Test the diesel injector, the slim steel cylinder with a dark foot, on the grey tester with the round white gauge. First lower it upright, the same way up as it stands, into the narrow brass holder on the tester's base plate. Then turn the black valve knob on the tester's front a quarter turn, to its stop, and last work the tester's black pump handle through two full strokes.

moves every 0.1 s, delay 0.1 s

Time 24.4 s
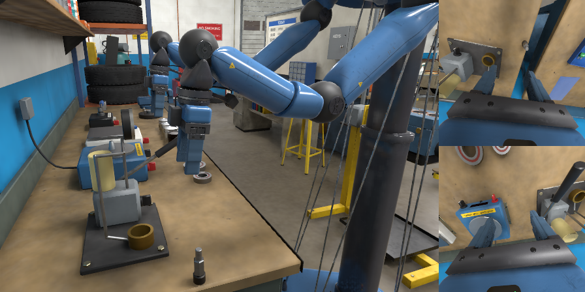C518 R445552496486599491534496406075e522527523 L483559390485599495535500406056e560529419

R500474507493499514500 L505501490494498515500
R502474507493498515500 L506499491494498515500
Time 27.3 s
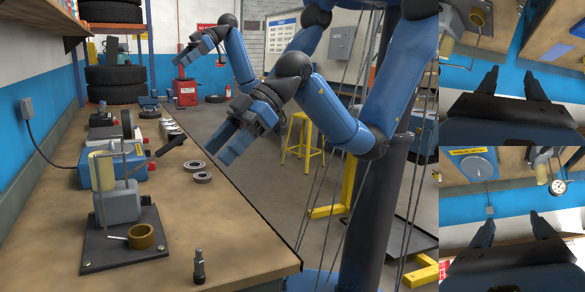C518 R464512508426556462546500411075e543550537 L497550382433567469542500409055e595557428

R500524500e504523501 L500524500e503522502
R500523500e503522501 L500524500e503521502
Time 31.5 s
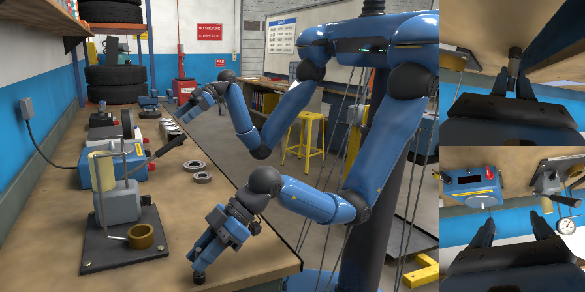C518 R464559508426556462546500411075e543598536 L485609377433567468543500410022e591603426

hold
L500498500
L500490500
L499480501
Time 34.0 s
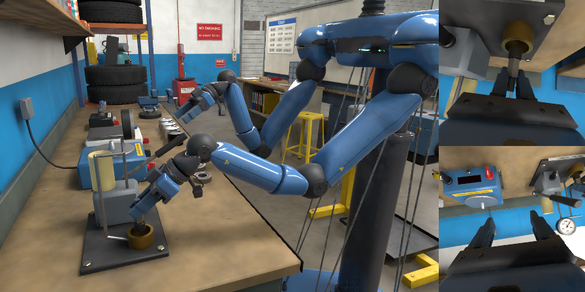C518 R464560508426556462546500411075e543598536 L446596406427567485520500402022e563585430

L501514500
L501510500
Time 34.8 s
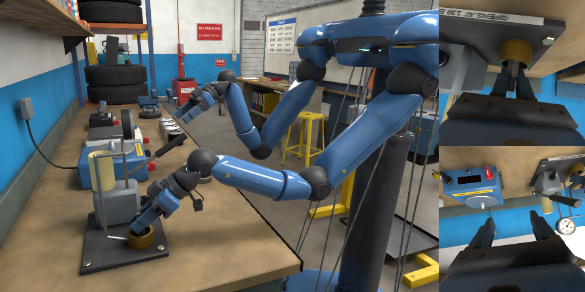C518 R464559508426556462546500411075e543598536 L446605406427567485520500402022e565587431

L500501500500500500520
hold
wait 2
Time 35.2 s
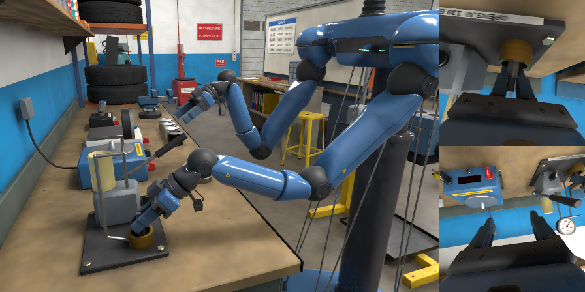C518 R464559508426556462546500411075e543598536 L446605406427567485520500402024e565587431

hold
hold
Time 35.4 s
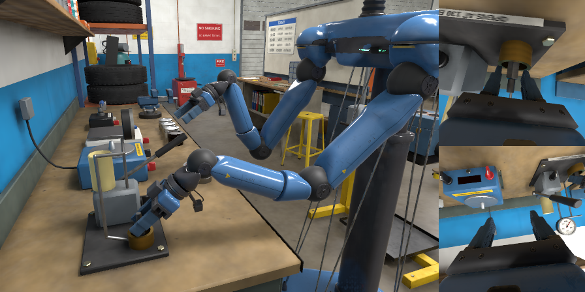C518 R464560508426556462546500411075e543598536 L446605406427567485520500402042e565587431

L505495501
L512489503
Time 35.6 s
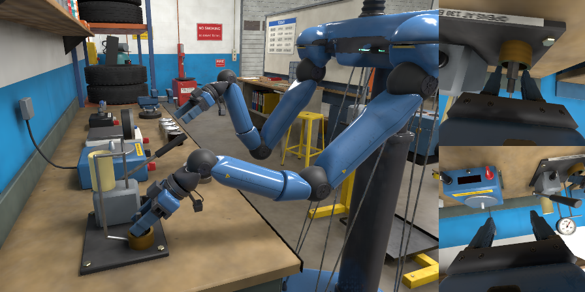C518 R463560508426556462546500411075e543598536 L447604406427567485520500402042e565587431

L518483508
L523480517500499502500
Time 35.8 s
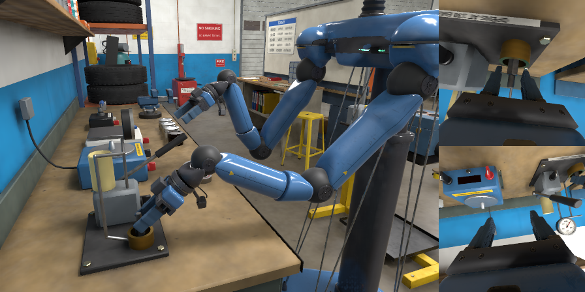C518 R463560508426556462546500411075e543598536 L450602407427567485520500402042e566588431

L520484528499498505500
L510495540498496507500
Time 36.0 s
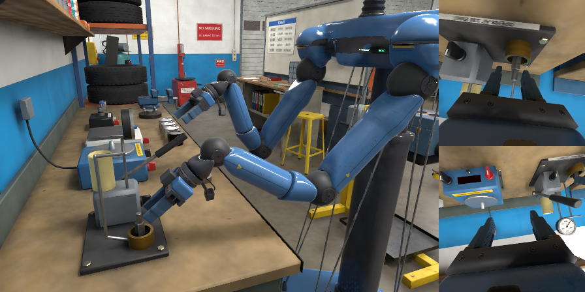C518 R464560508426556462546500411075e543598536 L455598412426565484521500402042e570591433

R500500501 L502504547497495509500
L498507548497495510500
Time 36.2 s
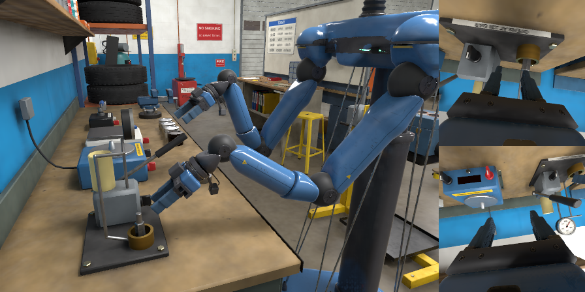C518 R464559508426556463546500411075e543598536 L456597421422560480525500403042e573595437

L496509545497495509500
L493510541498496509500
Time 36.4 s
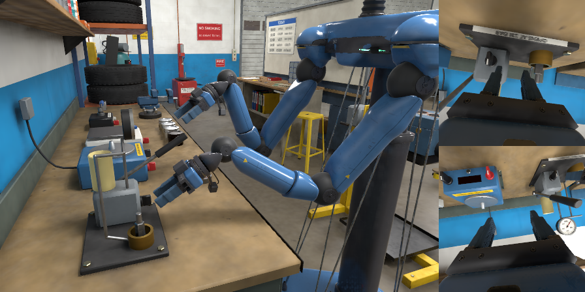C518 R463560508426556462546500411075e543598537 L456599432419554476529499404042e577597443

L488512529499497507500
L481514513499498504500
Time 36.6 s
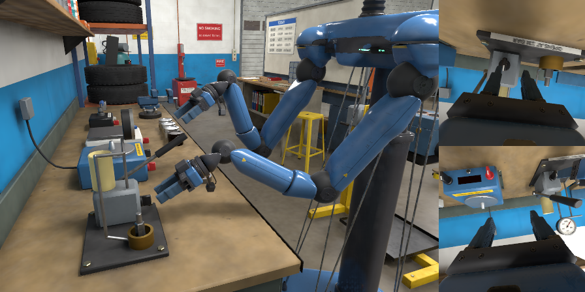C518 R464560508426556462546500411075e543598537 L454602441417548472531500405042e578598447

L479513502499499502500
L482510497
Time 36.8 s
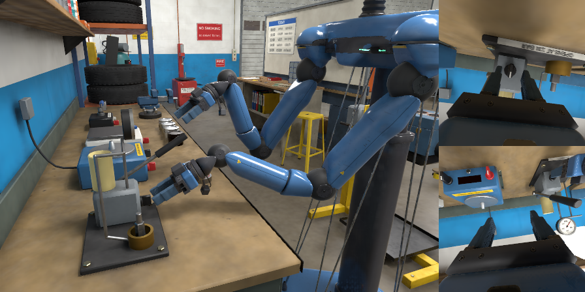C518 R464559508426556462546500411075e543598536 L449605442416546471533500406042e576597449

L488506496
hold
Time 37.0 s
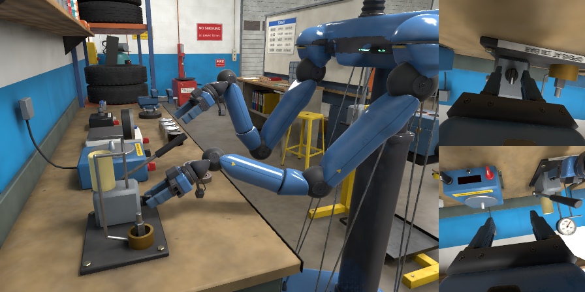C518 R463560508426556463546500411075e543598536 L445607441416545470533500406042e574595449

hold
hold
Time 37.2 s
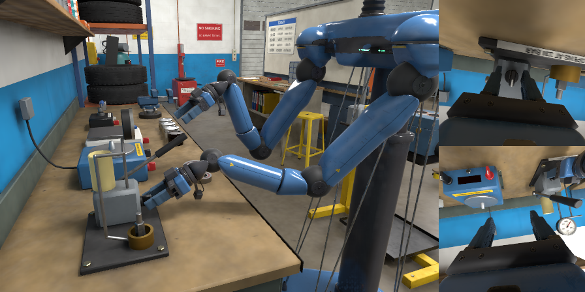C518 R463560508426556462546500411075e543598536 L445607441416545470533500406042e573594449

hold
L500500500500500500460
L500500500500500500460
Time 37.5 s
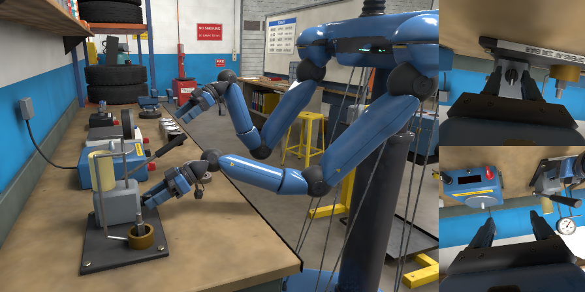C518 R464560508426556462546500411075e543598537 L445607441416545470533500406042e573594449

L500500500500500500460
hold
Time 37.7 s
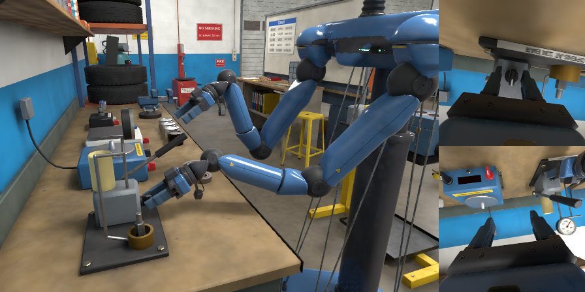C518 R463560508426556462546500411075e543598537 L445607441416545470533500406042e573594449

L500499500500500500465
hold
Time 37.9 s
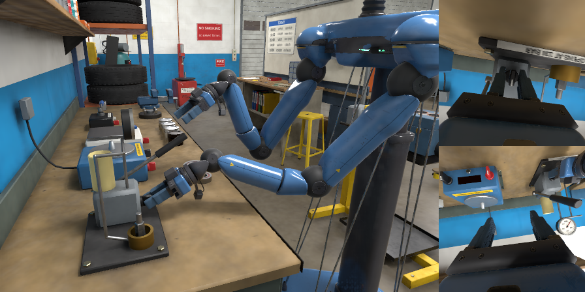C518 R464560508426556462546500411075e543598537 L445607441416545470533500406021e573594449

hold
hold
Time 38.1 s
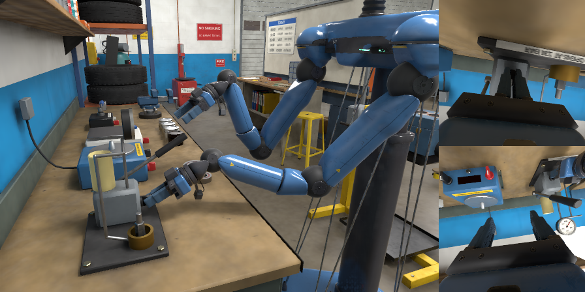C518 R464560508426556462546500411075e543598536 L445607441416546470533500406011e573594449

L500499501498500500500
L500499501493500498500
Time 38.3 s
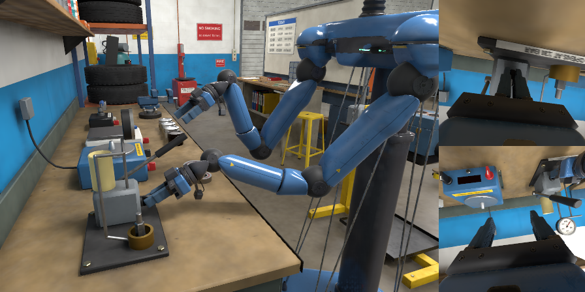C518 R464560508426556462546500411075e543598536 L445607441416546470533499406011e573594449

L500499500488500496500
L500499500485500495500
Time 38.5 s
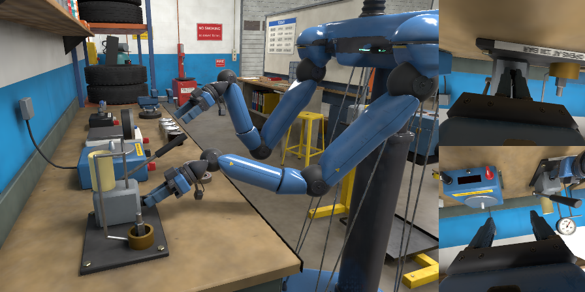C518 R464560508426556463546500411075e543598537 L445607441417545467533492406011e572594450

L500499500483500494500
L500499500483500494500
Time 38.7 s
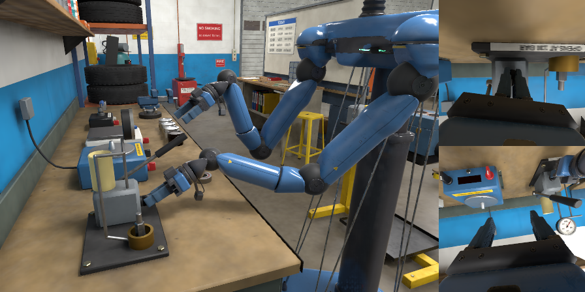C518 R464560508426556463546500411075e543598537 L445607441419545462532479408011e571593451

L500499500483500494500
L500499501482500494500
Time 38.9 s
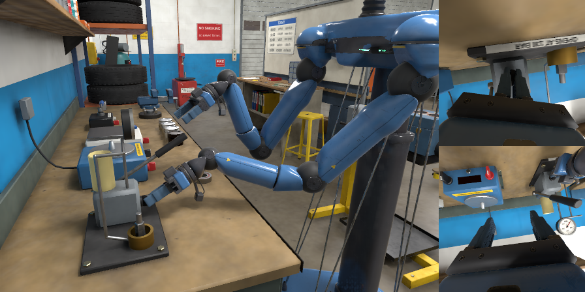C518 R464560508426556463546500411075e543598537 L445607440421543456531466411011e570592452

L500499501482500494500
L500499501483500494500
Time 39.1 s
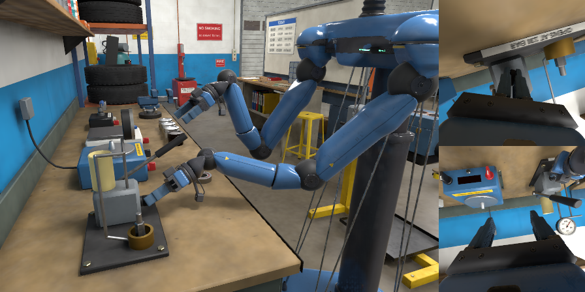C518 R464560508426556463546500411075e543598536 L445607440423540450529453417011e569591454

L500499501483500494500
L500499501482500494500
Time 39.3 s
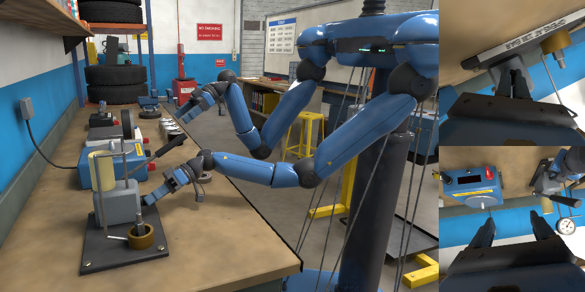C518 R464560508426556463546500411075e543598536 L445607440425536444526438426011e567589456

L500499501482500494500
L500499501482500494500
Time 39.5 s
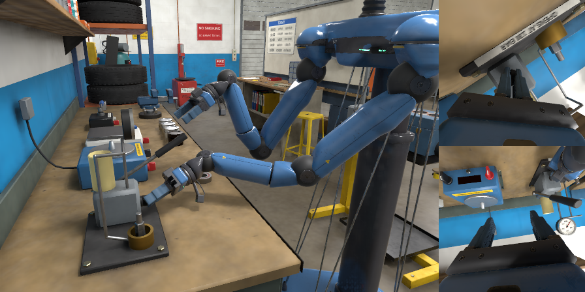C518 R464560508426556463546500411075e543598536 L445607440426532440524430433011e567588456

L500499501482500494500
L500499501483500494500
